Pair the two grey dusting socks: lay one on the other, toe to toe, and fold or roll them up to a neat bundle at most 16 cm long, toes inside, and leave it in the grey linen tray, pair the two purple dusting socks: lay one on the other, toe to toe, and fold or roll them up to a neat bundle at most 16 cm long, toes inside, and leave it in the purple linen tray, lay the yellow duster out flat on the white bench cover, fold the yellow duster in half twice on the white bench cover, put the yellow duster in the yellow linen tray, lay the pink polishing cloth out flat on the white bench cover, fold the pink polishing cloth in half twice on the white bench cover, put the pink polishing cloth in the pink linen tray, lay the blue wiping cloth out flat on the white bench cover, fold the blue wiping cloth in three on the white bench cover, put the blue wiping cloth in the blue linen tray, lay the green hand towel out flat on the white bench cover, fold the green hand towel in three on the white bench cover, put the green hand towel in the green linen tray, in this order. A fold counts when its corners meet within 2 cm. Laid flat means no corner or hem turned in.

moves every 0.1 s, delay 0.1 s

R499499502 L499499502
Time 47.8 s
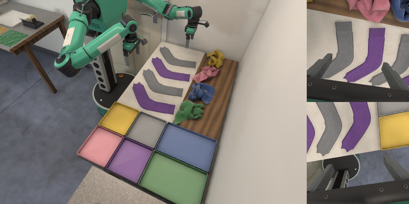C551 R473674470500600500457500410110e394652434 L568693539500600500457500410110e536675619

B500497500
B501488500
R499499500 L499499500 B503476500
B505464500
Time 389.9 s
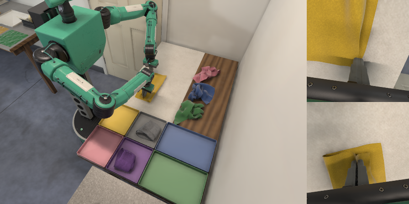C551 R487752466489599506410487543002e442677387 L500754527505600497410505543000e496669616

R501505499496500491500
R501504499497500493515
R500502500499500497506
R498501500500500500504
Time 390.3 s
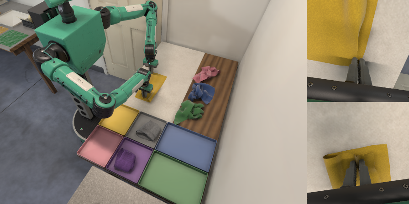C551 R488754465500600501410499543016e442676387 L500754527505600497410505542004e496669616

R496500501
R496500501500500500507
R496501501
R495501501500500500507
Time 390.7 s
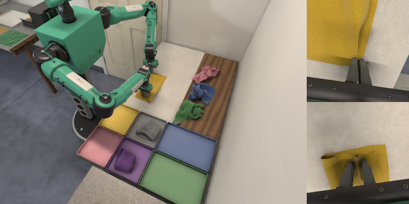C551 R487754466499600501410499543019e442676387 L500754527505600497410505542004e496669616

R494501501
R495501501500500500507
R495501502
R495501502500500500507
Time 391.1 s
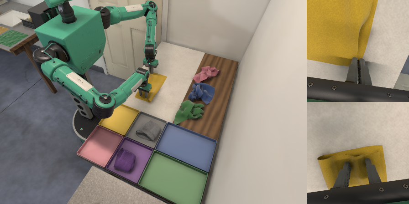C551 R485754467500600501410499543033e442677387 L500754527505600497410505542004e496669616

R494501502
R494501502500500500506
R494501501
R495501501
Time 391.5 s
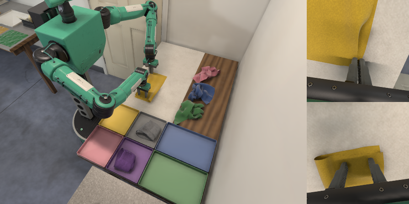C551 R484754467500600500410500543046e442677387 L500754527505600497410505542004e496669616

R496501501
hold
hold
hold
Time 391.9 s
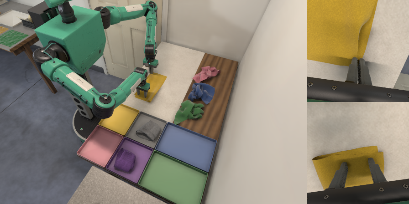C551 R483754468500600500410500543046e442677387 L500754527505600497410505542004e496669616

hold
R498494500 L499494499501500501500
R498488501 L499488498501500501506
R499480501 L500480496501500501500
R498476502500500500503 L502475495501500501512
R499472505500500500503 L505471495
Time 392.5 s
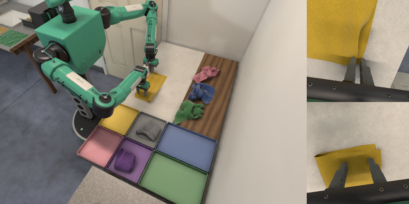C551 R483749468500600500410500543046e442673386 L500749526503600499410503542019e497666616

R500472507500500500494e506483503 L507471494500500502510
R500473507 L509472493501500502500e506488494
R500475507 L510474492501500502511e507488491
R499479505 L508479493
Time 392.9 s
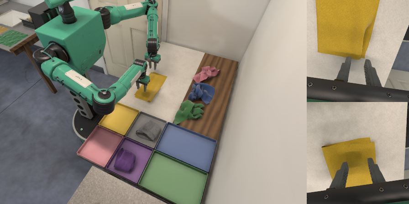C551 R483739471500600500410500543043e444668387 L503739524501600499409501542029e498663615

R499484504 L506484495
R498492503 L503492497
R499496501500500499503
hold
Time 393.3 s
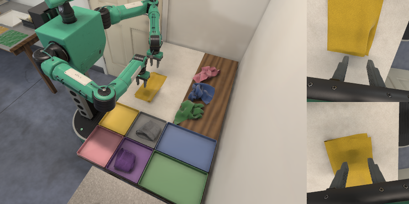C551 R483733473500600500410500543043e445664388 L506732522500600500410500543040e499660613

hold
hold
R498500500500500500503
R499500500500500500496 L499499500
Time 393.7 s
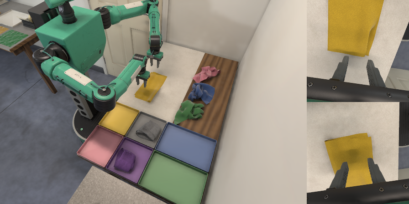C551 R483732473501600500410500543046e445664388 L506732522500600500410500543040e499660613

hold
hold
hold
L499505499500500500496
L499511499501500500492
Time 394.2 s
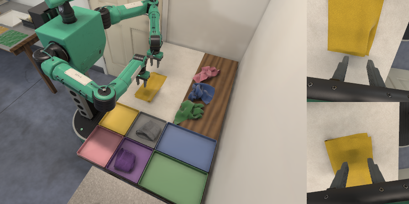C551 R483733473500600500410500543042e445664388 L506732522500600500410500543040e499660613

L499517499
L499521499500500500500
L499525499
L500526499
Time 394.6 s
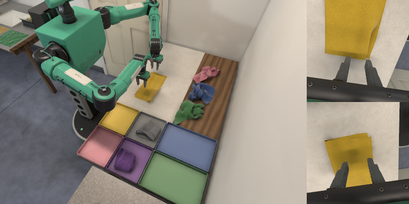C551 R483733473500600500410500543042e445664388 L506739522499600500410499543032e500663612

L500526499500500500500
L500523499500500500503e503507493
L499519499
L498515499500500500490
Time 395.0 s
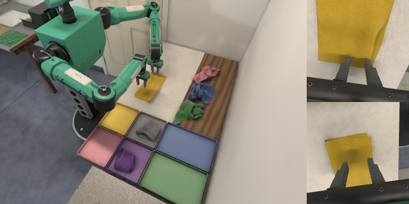C551 R483732473500600500410500543042e445664388 L507751522499600500410499543035e501668609

L500509499
L502503498500500500484
L502500498
L502500498500500500492
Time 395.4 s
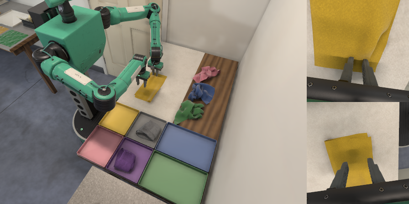C551 R483733473500600500410500543042e445664388 L507754521499600500410499543020e501669608

L503500498
L503500498500500500497
L502500498
L502500498500500500497
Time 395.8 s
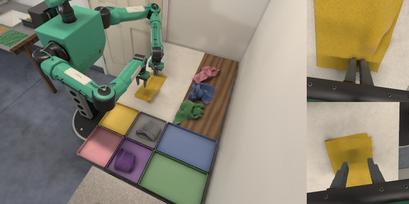C551 R483733473500600500410500543042e445664388 L509754521498600501409498542008e502669608

L502500498
L502500498500500500507
hold
hold
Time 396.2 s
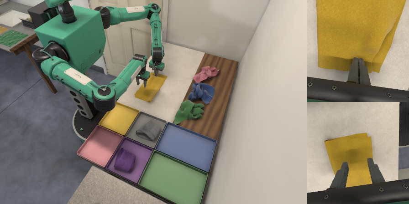C551 R483733473500600500410500543042e445664388 L510754520498600501410498543005e502669607

L500500500500500500497
hold
hold
hold
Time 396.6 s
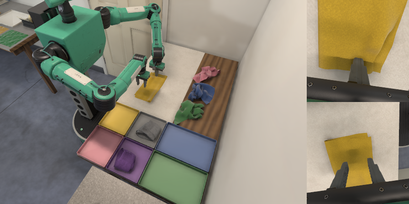C551 R483733473500600500410500543042e445664388 L510754520498600501410498543000e502669607

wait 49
L500498499
L501495499
L502492498
L502489498500500499500
L502488499
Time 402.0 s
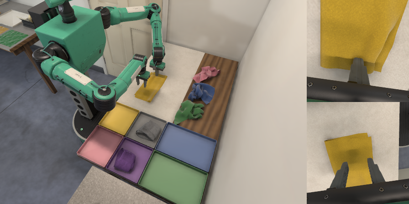C551 R483733473500600500410500543042e445664388 L511753520498600501410498542000e502668607

L502488499500500499500
L502490499
L501492499500500499500
hold
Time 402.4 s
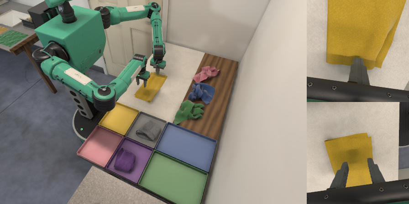C551 R483733473500600500410500543042e445664388 L512749519499600500410499543000e502667607

L499498499
hold
hold
L497501500500500500515
L494503500500500500531
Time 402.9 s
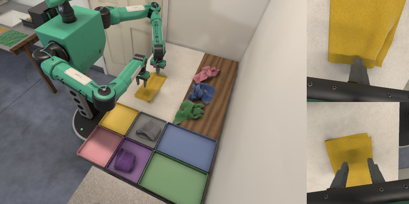C551 R483733473500600500410500543042e445664388 L512748519500600500409499543000e502666607

L492506500500500501500
L491509501500500501510
L492511501
L494511500
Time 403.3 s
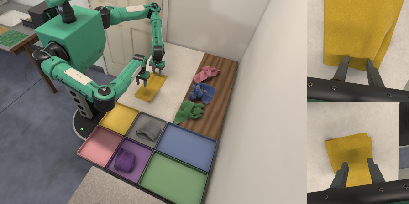C551 R483733473500600500410500543042e445664388 L510751519499600500409498543038e502668607

L496509500500500501500
L498506500501500501500
L499503500
hold
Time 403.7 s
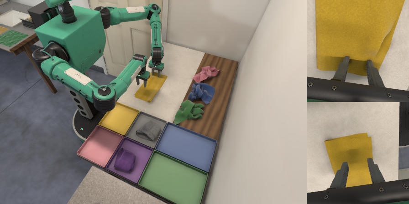C551 R483733473500600500410500543042e445664388 L508754519498600501410498542037e502670607

hold
L498502501500500500494
L497502501500500501490
L496502502
